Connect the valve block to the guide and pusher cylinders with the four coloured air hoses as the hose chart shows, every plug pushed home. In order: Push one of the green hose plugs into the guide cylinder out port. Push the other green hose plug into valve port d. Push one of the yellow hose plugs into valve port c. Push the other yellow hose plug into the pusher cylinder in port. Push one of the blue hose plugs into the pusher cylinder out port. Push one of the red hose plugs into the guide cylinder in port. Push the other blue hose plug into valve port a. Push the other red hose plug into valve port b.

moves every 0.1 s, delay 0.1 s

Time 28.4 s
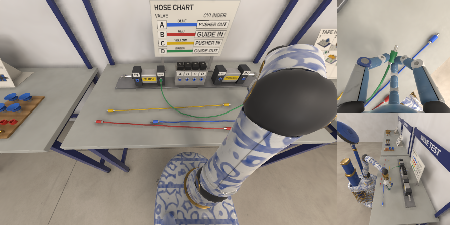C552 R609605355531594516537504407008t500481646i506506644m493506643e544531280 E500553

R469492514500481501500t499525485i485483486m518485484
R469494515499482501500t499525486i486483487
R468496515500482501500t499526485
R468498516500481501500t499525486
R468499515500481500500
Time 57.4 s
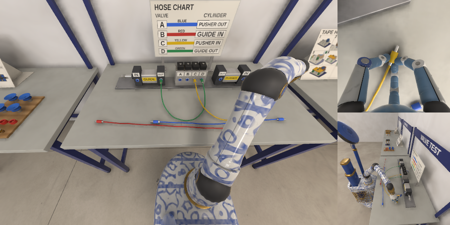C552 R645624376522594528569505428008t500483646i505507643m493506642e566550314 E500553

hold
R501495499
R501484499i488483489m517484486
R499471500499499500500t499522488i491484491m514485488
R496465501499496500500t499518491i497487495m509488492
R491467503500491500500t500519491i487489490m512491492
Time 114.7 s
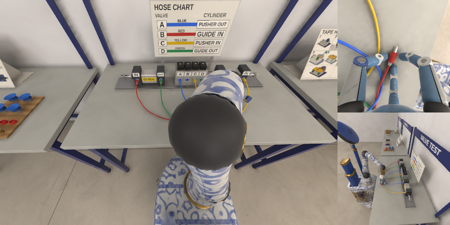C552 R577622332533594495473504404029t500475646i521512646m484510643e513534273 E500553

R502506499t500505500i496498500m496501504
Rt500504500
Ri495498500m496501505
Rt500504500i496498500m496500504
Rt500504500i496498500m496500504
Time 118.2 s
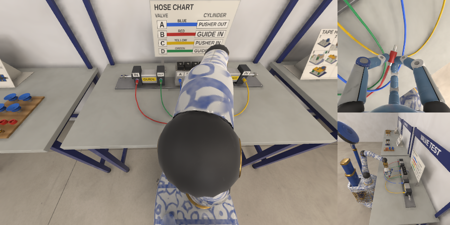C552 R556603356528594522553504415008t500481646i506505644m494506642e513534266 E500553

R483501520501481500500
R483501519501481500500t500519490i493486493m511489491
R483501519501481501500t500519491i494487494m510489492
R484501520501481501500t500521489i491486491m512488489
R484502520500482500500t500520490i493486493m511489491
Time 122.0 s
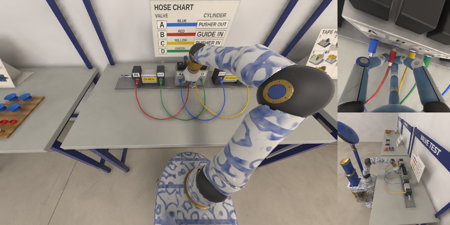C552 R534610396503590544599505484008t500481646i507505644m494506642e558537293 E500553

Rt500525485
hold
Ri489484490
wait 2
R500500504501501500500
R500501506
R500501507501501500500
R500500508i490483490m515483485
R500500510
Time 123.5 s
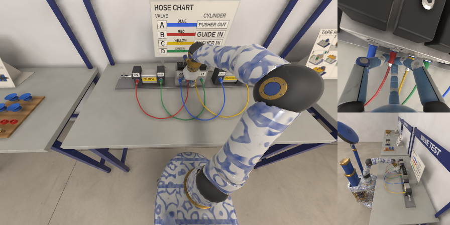C552 R533610400503590544598505483009t500482645i503507643m491507643e559538297 E500553

hold
R501500508
R501500505
R501501501
R501501498
R501500496
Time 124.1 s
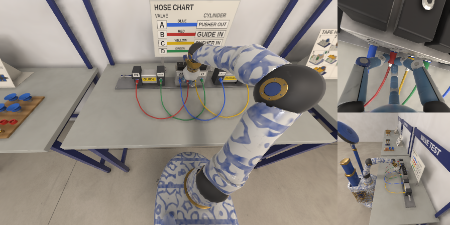C552 R533610398503589545598505483008t500481645i504506643m493507642e558537295 E500553

R501500496
hold
Rt500523488m517488487
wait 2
Rt500512495i489493492m509493494
Rt500500499i499500500m501500500
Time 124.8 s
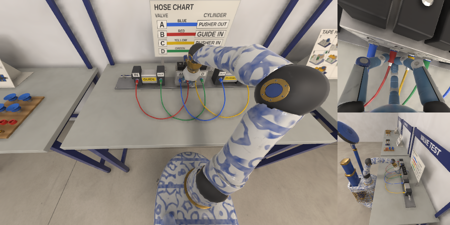C552 R534610398503589546598505483008t500481646i505506644m493506642e558537294 E500553

Rt500499500i501500500m499500500
Rt500499500i501501500m499501500
Rt500499499i501501499m498501499
Rt500500499
Rm499500500
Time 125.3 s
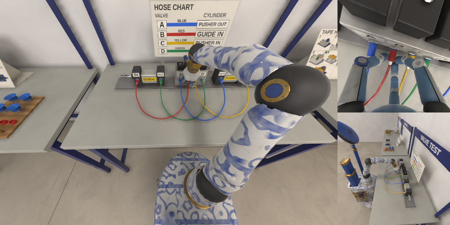C552 R534610397503589545598505482014t500478646i507507644m491508642e558537293 E500553

hold
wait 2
R500492497t500497500i502501500m498501500
R500483493
R500474489i504502501m496502501e496494484
R500469485t500498500i510504502m492503502
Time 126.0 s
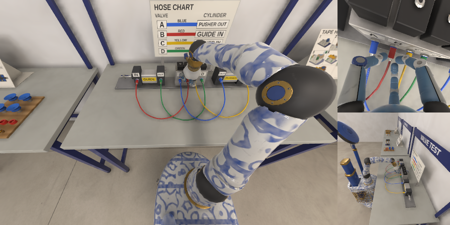C552 R534604395503589545598505482019t500475646i509508644m489509643e556535289 E500553

R501466478t500493501i516507503m486506504
R500466472t500487501i519509502m482509503
R500471470499500500500t500483501i520510501m481510502
R499476472498500500500m485508501e422497467
R498477474t500494500i509505500e439504476
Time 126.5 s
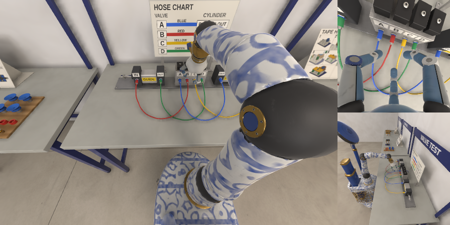C552 R534587381504589545598505482062t500459647i533519646m468519646e531530271 E500553

R500473472500499501500
R500475474
R499482481
R501490489
R501495495
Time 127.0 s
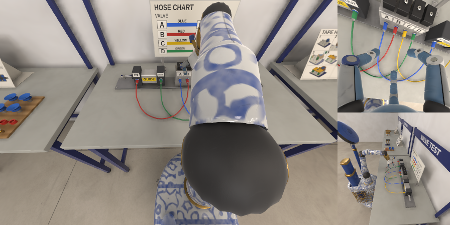C552 R534577370503589546598506483069t500457647i537521646m463521647e516533262 E500553

hold
R500500500
hold
hold
hold
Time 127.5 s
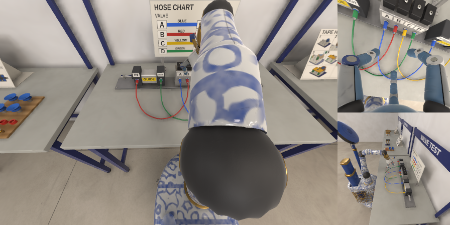C552 R534577370503589545598506483069t500457647i537521646m463521647e516533262 E500553

hold
hold
hold
hold
hold
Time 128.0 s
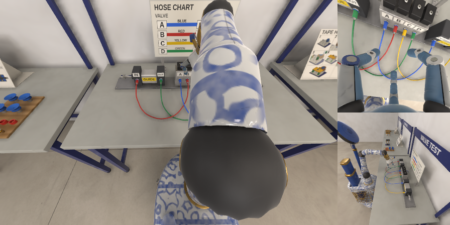C552 R534577370503589545598506483069t500457647i537521646m463521647e517533262 E500553

done
